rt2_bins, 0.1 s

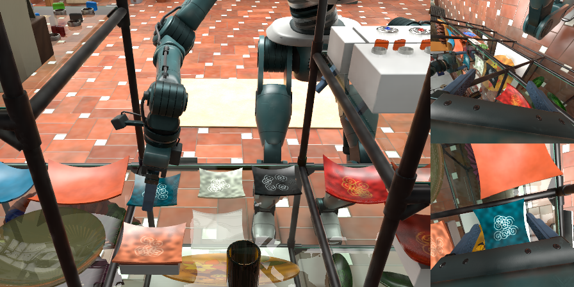R 484 -440 32, 2 -23 -97, -100 -3 -1, 99. L 285 -25 130, 20 -66 -73, -6 73 -68, 110. Camera 1114 -291 538, -85 -2 -53, -2 100 -1

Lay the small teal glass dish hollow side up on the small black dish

0 128 128 131 128 128 131 39 128 128 128 128 128 128 0
